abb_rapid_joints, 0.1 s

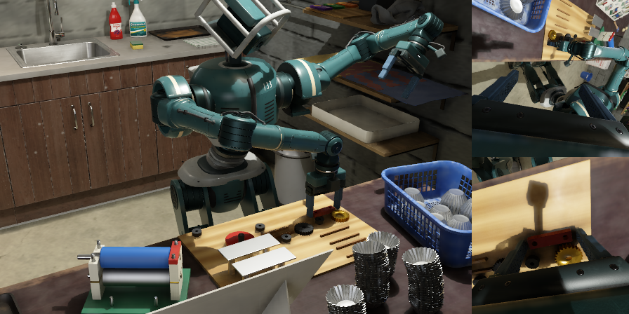R joints 94 -12 -107 86 -84 73 -88, 338 140 26, 0 0 -100, -7 100 0, 89. L joints 54 113 -29 100 148 -104 12, 264 420 346, 10 -61 -79, -2 -79 61, 110. Torso joints 380. Base. Camera 1522 -715 851, -82 39 -42, 43 90 0
T_ROB_R: MoveAbsJ [94.4,-11.8,-106.9,85.7,-83.8,72.6,-88.4], vmax, fine, tool0;
T_ROB_R: g_MoveTo 89.5;
T_ROB_L: MoveAbsJ [53.5,112.7,-28.8,99.6,148.2,-103.8,11.8], vmax, fine, tool0;
T_ROB_L: g_MoveTo 110.0;
Set_torso [379.7];
Set_base [0.0,0.0,0.0];

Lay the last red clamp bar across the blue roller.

T_ROB_R: MoveAbsJ [94.0,-11.8,-107.3,85.7,-84.3,72.2,-88.3], vmax, fine, tool0;
Set_base [0.1,0.1,0.0];
